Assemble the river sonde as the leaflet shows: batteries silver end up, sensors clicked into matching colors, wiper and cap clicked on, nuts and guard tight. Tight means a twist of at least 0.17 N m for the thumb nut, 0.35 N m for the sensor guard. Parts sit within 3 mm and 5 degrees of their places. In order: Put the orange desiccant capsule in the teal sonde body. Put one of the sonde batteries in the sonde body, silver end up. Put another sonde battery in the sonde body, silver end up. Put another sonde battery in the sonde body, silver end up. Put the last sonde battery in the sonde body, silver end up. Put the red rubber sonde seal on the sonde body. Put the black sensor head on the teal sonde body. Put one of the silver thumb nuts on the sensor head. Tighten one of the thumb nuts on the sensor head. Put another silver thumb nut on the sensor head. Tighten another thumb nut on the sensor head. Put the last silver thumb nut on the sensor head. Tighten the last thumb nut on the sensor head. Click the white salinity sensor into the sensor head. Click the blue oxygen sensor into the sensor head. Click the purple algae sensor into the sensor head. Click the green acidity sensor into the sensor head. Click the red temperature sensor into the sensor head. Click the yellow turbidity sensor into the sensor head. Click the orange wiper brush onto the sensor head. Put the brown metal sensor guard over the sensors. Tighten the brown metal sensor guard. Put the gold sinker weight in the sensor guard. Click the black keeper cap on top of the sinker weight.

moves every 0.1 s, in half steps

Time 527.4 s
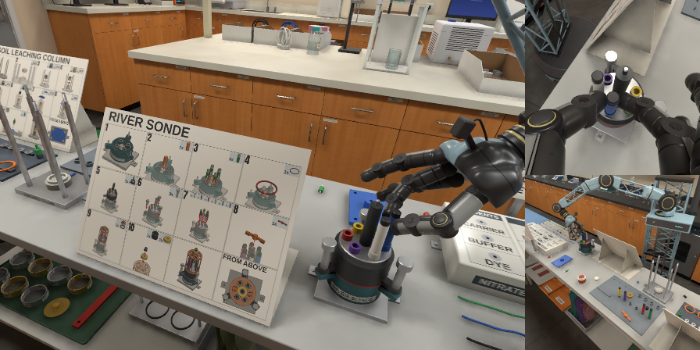C530 R563570352428570499496497600010t500482675i530593677m500515678r470593676e518470311

R497508501t500519491m500471485
R497510501t500521490m500468482
Rt500523489m500464480r500499500
R500500500t500524488m500463479
hold
hold
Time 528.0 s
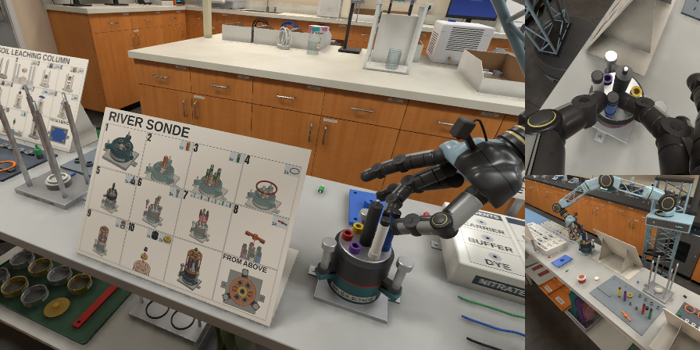C530 R563570353428570499496497600008t500483675i530595677m500514677r470594676e518470311

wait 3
R497498501
hold
R499496502t500522490i500499500m500466482
Rt500523489m500465480
Rt500524488m500463479
hold
hold
R498498499t500513495m500480491
R498500499t500500501m500499500
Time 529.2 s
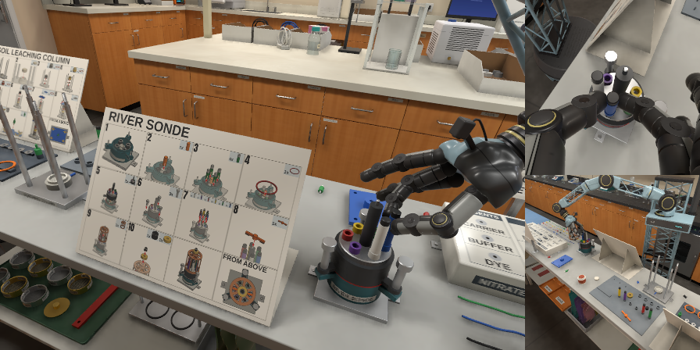C530 R563570353428570499496497600009t500482675i530594677m500515678r470594676e518469311

Rt500499500m500501500
hold
Rt500499499m500500499
hold
Rt500497500m500503500
Rt500496500m500503500
hold
R503496499t500499500i500513494m500502500r500513494
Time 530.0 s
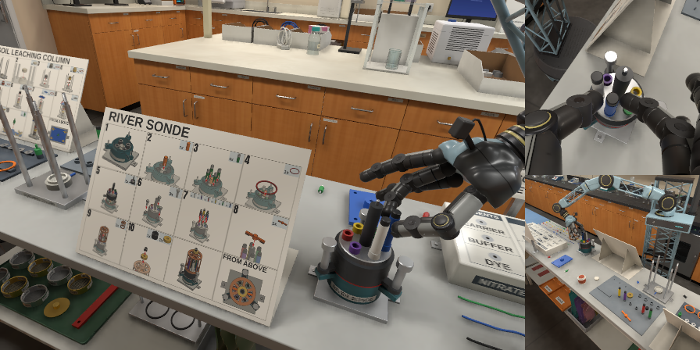C530 R562570353428570499496497600019t500477675i530594677m500519678r470594676e518469311

R507492499i500520489m500502500r500517491
R511486500i500519489r500517490
R513482501i500515490r500515490
R513482501i500512491r500514490
R512482498r500510492
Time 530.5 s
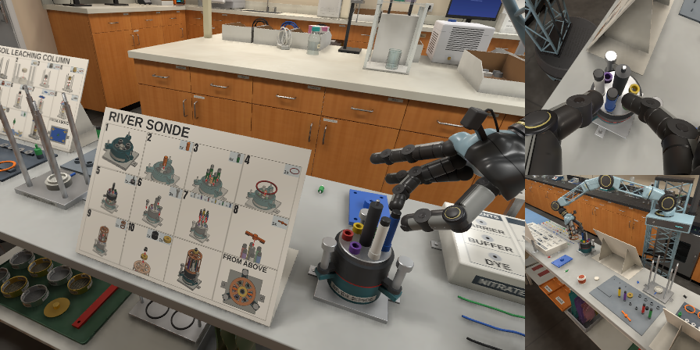C530 R565566353428570499496497600021t500477675i530621660m500521678r470621660e518470312

R509486499i500505496
R507488499
hold
Ri500502498r500501499
hold
hold
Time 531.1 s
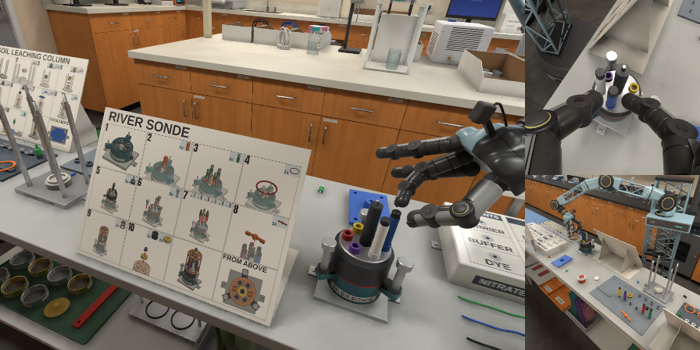C530 R567564352428570499496497600021t500477675i530623659m500521678r470624658e518471312

R510492513499502491500t500496500m500504500
R522484524501504483500
R534476538501504472500r500502498
R539476547499506465500
R535472556498508462500
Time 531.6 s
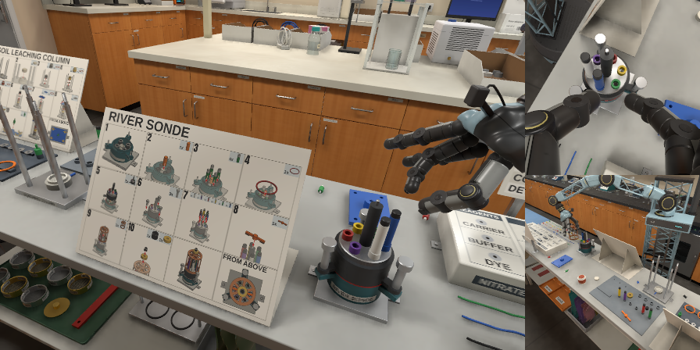C530 R572561358439579501498498600028t500473675i530623659m500525678r470623659e515464315

R524474562498510462500
R508480570498510462500
R493484579498512462500
R475488587498514462500
R460490592498514464500
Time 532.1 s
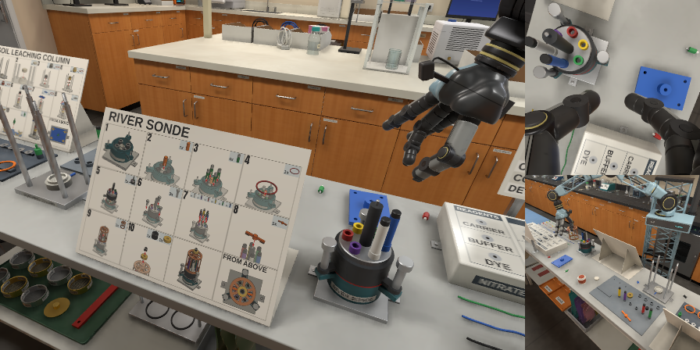C530 R576557379470595503509499600029t500473675i530623659m500525678r470623659e503446323

R445494590496514468500
R438498587496514472500
R428502580496512479500
R421504571496510483500
R414506566498510488500
